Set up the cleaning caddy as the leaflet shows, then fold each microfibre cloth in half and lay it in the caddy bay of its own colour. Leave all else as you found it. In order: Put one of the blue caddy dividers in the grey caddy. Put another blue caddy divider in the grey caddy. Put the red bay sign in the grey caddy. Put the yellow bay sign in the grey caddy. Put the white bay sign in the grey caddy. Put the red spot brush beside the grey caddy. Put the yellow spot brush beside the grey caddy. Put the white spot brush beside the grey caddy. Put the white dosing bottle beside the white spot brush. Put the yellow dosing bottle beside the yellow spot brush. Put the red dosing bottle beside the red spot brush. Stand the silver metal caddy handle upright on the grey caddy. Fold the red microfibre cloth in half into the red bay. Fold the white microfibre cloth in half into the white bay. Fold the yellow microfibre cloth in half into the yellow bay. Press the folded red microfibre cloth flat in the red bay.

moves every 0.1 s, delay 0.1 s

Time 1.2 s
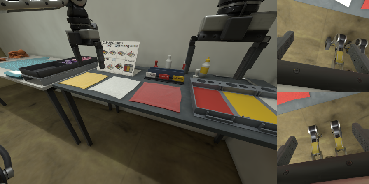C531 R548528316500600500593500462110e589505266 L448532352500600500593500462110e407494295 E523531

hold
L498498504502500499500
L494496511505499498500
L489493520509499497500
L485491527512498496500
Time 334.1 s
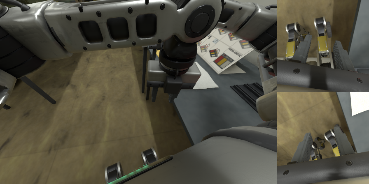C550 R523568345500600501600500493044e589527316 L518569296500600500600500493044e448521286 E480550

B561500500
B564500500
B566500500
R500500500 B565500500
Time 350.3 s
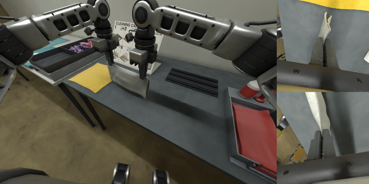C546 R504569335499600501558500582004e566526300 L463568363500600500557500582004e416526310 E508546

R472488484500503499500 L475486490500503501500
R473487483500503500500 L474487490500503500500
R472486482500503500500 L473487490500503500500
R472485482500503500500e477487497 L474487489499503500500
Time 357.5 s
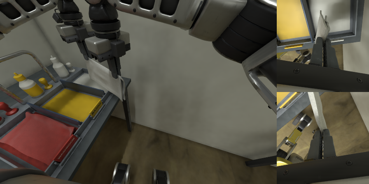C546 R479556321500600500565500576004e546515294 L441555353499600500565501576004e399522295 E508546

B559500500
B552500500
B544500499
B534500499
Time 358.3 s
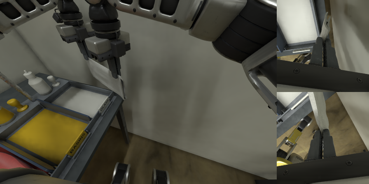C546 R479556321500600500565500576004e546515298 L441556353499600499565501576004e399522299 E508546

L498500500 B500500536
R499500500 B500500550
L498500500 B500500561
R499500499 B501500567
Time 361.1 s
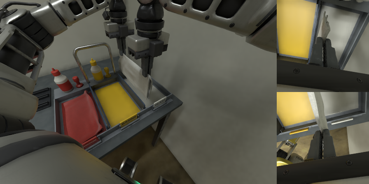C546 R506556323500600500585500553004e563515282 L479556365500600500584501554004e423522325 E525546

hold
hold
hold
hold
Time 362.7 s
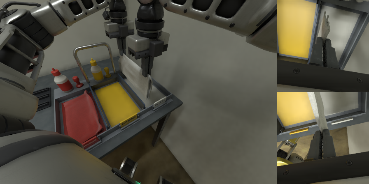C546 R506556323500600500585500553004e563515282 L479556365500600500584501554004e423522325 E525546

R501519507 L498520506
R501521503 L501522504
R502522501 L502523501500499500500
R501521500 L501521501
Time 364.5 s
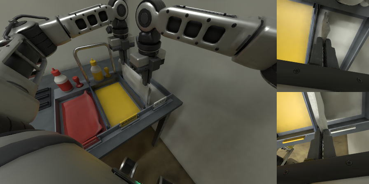C546 R507569326500600500584500555004e564522283 L479569367500600500583500555004e422528326 E525546

R507520504 L507518505
R511523507 L511522508
R513519508 L513519509
R515518509 L515518510
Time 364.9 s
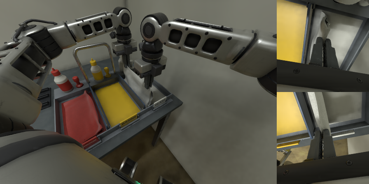C546 R510576328499600500583501555004e567526283 L483576369500600500583500555004e424530327 E525546

R517519510e508507499 L516520510
R518521511 L517521511
R519521511 L518521512
R518522511 L518521512
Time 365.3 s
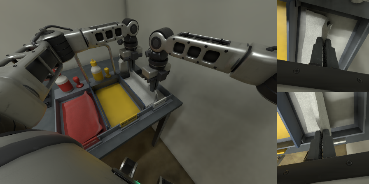C546 R517585332499600500583501555004e570530283 L490585374500600500583500555004e432534329 E525546

R517521511 L517521511501500500500
R516520510 L516520511
R516519509 L515521510
R515517509 L513519510
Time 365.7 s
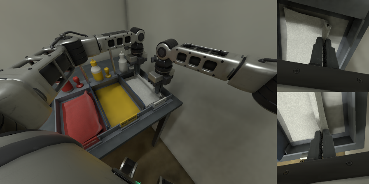C546 R525594337499600500583501555004e572535282 L497594378500600500583500555004e442538331 E525546

R513514509 L511517509
R509512506 L509512507
R506510504 L507509505
R503506502 L504505503
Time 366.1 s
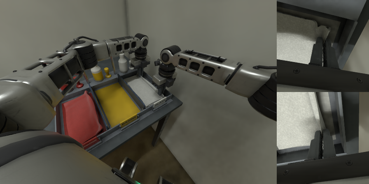C546 R529600340499600500583501555004e572539282 L502601382500600500584500555004e450541331 E525546

hold
L499502500500500500500
hold
hold
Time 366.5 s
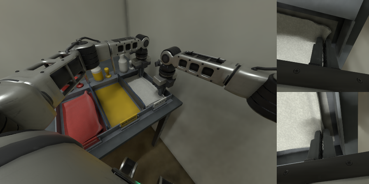C546 R530601341499600500583501555004e572540282 L503601382500600501584500555004e452542331 E525546

R501500501 L501500501
R502498502500500500515 L502499502500500500514
R502498502500500500509 L502498502500500500509
R502498501500500500511 L502496501500500500503
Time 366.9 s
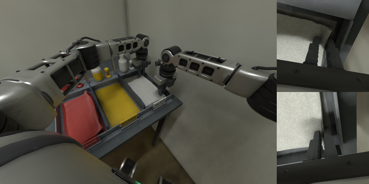C546 R530601341499600500584501555007e572540282 L503601382500600500584500555015e452542331 E525546

R501497501 L502495500
R501495501 L502495500
R502492501 L502493501
R503488501500500500504 L503488501500500500503
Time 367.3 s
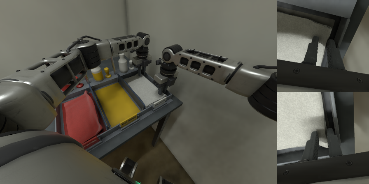C546 R531599342499600500583501555018e572539282 L504599383500600500584500555018e453541331 E525546

R503483501 L502483500e501488501
R501478501500500500505 L501478499500500500506
R497470498e499479500 L497469497
R492463494500500500509 L493462494500500500509
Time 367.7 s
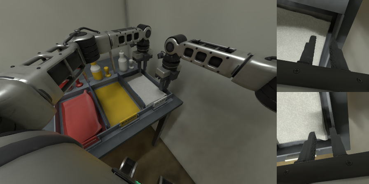C546 R532591342499600500583501555027e573535282 L504591383500600501584500555027e454535331 E525546

R485459489 L486460491
R480459487500500500508 L482462489500500500507
R481469489 L482470489
R485481492 L485481491
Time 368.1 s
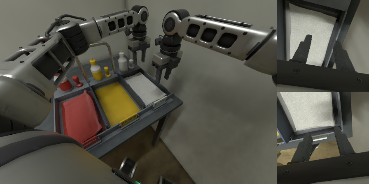C546 R526574338499600501583500555044e572525282 L499574379500600501584499555043e446528331 E525546

R492492496499500500500 L492492495
hold
R500500500
hold
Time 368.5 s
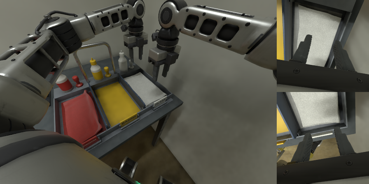C546 R522569336499600500583501555044e570522282 L495569377500600501584500555043e441526330 E525546

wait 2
B498500497
B491500487
B482500473
R501499498 L501498498 B472501459
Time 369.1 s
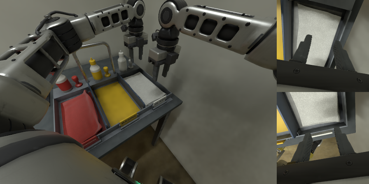C546 R522569336499600500583501555044e570522281 L495570377500600500584500555043e441526330 E525546

B464502448
L501499499 B457503438
B453503431
R501500499 L501500500 B450503427
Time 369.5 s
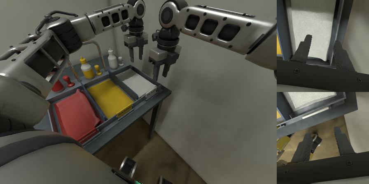C546 R523569336499600500583501555044e570522282 L496569377500600501584500555043e441526330 E525546

R501500500 L501500500 B449503425
B449503426
B452503430
B457503437
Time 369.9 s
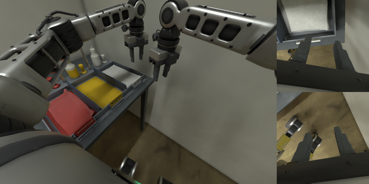C546 R523569336499600500583501555044e571522277 L496569377500600501584500555043e444526330 E525546

B464503447
L499501501 B472502458
R499500501 B481500471
L499501501 B490500485
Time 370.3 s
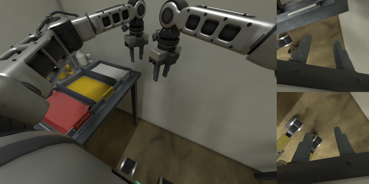C546 R523569336499600500583501555044e570522282 L496569377500600501584500555043e442526331 E525546

R499501501 L498501501 B495500496
L498501501 B490500501
B478500501
L500498498500500500500 B465500500
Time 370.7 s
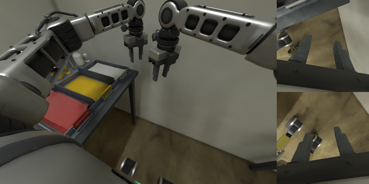C546 R522569336499600500583501555044e570522281 L495570377500600500584500555043e441526330 E525546

B455500500
B447500500
B441500500
B436500500
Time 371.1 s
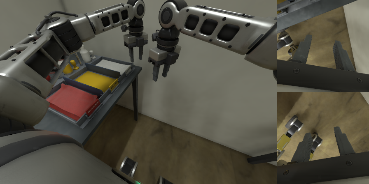C546 R522569336499600500583501555044e570522282 L495570377500600500584500555043e441526330 E525546

B433500500
B433500500
B435500500
B438500500
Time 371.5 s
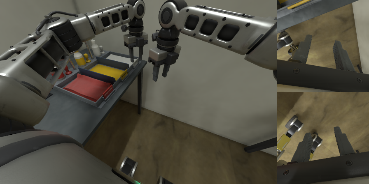C546 R522569336499600500583501555044e570522282 L495569377500600501584500555043e441527331 E525546

B443500500
B451500500
B460500500
B469500500
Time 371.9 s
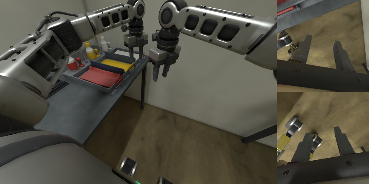C546 R522569336499600500583500555044e570522282 L496569377500600501584500555043e441527331 E525546

B480500500
B491500500
B499500502
B501500507
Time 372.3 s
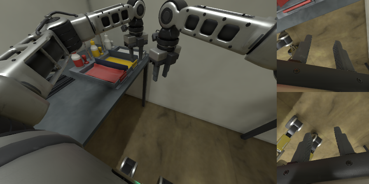C546 R522569336499600500583500555044e570522282 L496569377500600501584500555043e441527331 E525546

B501500513
B500500519
B499500524
R499500500 L499500500 B499500529
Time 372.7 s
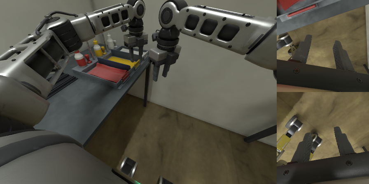C546 R522569336499600500583501555044e570522283 L495569377500600501584500555043e440527330 E525546

B499500535
B500500540
B500500545
B500500549
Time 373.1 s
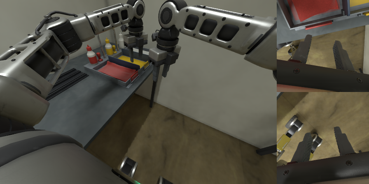C546 R522569336499600500583501555044e570522282 L495569377500600501584500555043e441527331 E525546

R499500500 B500500554
L499500500 B500500558
B500500563
B500500566
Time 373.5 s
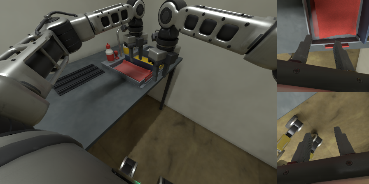C546 R522569336499600500583501555044e570522282 L495569377500600501584500555043e441527330 E525546

R500500500500499500500 B500500570
B500500573
B500500576
L499500500 B500500579
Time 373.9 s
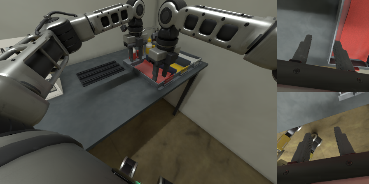C546 R522569336499600500583501556044e568522284 L495569377500600501584500555043e438527329 E525546

B500500581
B500500583
B500500584
B500500585
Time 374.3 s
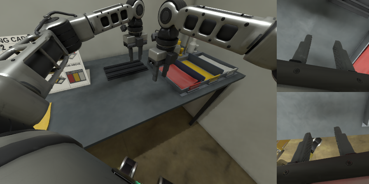C546 R522569336499600500583501556044e569522282 L495569377500600501584500555043e441527330 E525546

R499500500 B500500586
B500500587
B500500587
B500500587
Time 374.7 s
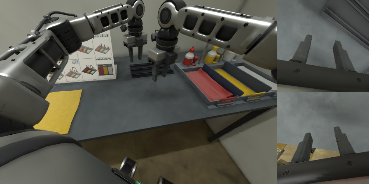C546 R522569336499600500583501556044e569522282 L495569377500600500584500555043e441527330 E525546

B500500586
B500500585
B500500584
B500500583
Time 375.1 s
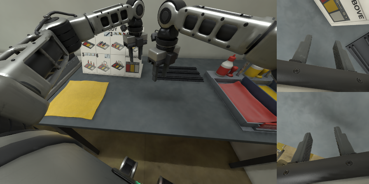C546 R522569336499600500583501556044e569522282 L495569377500600500584500555043e441527330 E525546

B500500580
B500500578
R501499500 B500500575
B500500572
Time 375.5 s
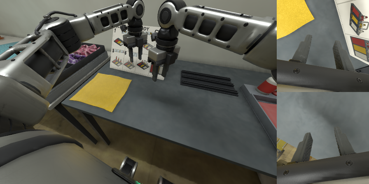C546 R522569336499600500583501556044e568522284 L495569377500600500584500555043e438527329 E525546

B500500568
B500500565
L501500500 B500500561
B500500557
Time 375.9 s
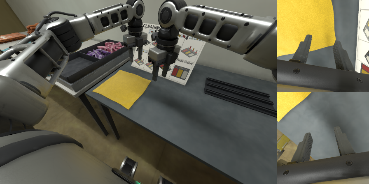C546 R522569336499600500583501556044e568522284 L495569377500600500584500555043e438527329 E525546

B500500552
B500500548
B500500543
B500500538
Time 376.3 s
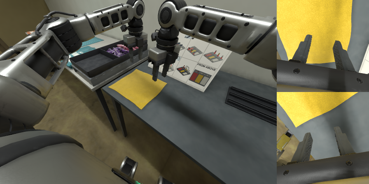C546 R522569336499600500583501556044e568522283 L495569377500600501584500555043e439527330 E525546

R501500500 B500500533
L501500500 B500500528
B500500522
B500500516
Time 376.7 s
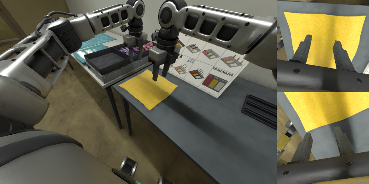C546 R522569336499600500583501556044e570522282 L495569377500600500584500555043e441527330 E525546

R501500499500501500500 L501500499 B500500511
hold
L501500500
hold
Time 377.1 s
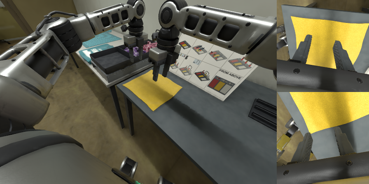C546 R522569336499600500583501555044e570522282 L495569377500600501584500555043e441527330 E525546

hold
hold
E496499
E480494
E459487
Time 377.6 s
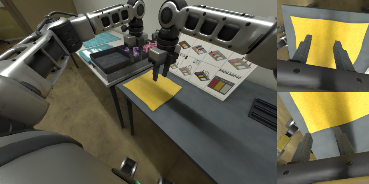C546 R522569336499600500583501555044e570522282 L495569377500600500583500555043e441527330 E525546

E446484
E455486
hold
hold
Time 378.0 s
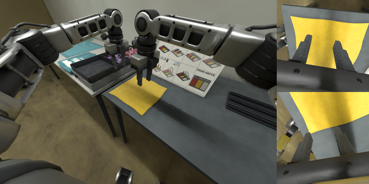C543 R505570338499600500573501568044e561523292 L472570374500600500574500568043e426527320 E516543

hold
hold
hold
hold
R505506504500498500500 L502506502500498500500
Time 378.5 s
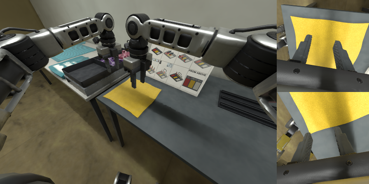C542 R499570338499600500569501572044e557524296 L463571372500600500569500572043e421528315 E512542

R511514507500497500500 L505514503500496500500
R517525511500495500500 L509524504500495500500
R519532512500494500500 L511531504500494500500
R519536513500494500500 L512535504500493500500
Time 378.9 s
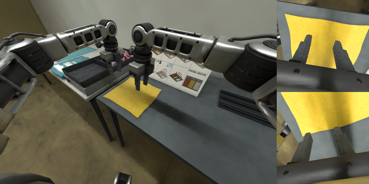C542 R504578341500600500565500576044e559527296 L466578373500600500565500576043e422530315 E512542

R518537512500494500500 L511535502500494500500
R515537509500495500500 L509534502500495500500
R511535505501497499500e505514500 L507532502500496499500
R506529502 L505527502e505510501
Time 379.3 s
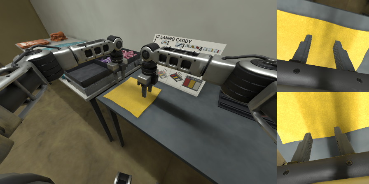C542 R511594345500600499559501581044e563536297 L470593374500600500558500581043e426538317 E512542

R502522501500499500500 L502522502
R501516500 L501516501
R500512499 L500513500
R501506500 L501508500
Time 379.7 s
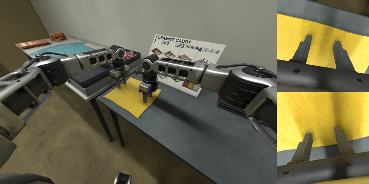C542 R512604346500600500558500582044e563540296 L471603375500600500557500582043e428542317 E512542

R500503501 L501504500
R500502501 L500502500
hold
hold
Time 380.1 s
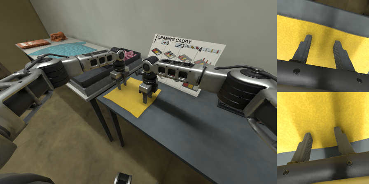C542 R512605346500600500558500582044e563541296 L471604375500600500557500582043e428544317 E512542

hold
R500501500
R500502500 L500502500
L500503500
R500503500 L500504500
R500503500500500500493 L500504500500500500494
L500504500
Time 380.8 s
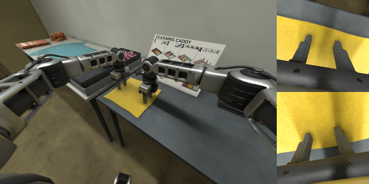C542 R512605346500600500558500582044e563542296 L471605375500600500557500582043e428544317 E512542

hold
R500504500 L500504500
R500504500500500500492 L500504500500500500490
L500505500500500500490
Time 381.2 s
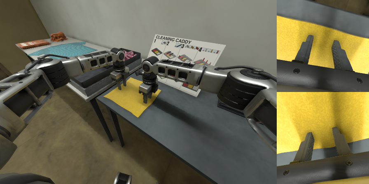C542 R512605346500600500558500582038e563542297 L471605375500600500557499582038e428544317 E512542

hold
L500504500
R501503501499500500490 L500504500499500500493
R501503501500500500490
R501504500
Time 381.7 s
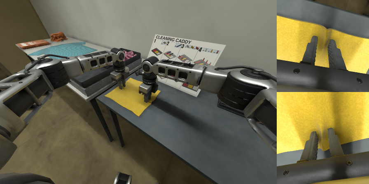C542 R512605346500600500558500582021e563542297 L471605375500600500557499582022e428544317 E512542

hold
R501504501499500500493 L500505500500500500492
hold
R500503500 L500504500
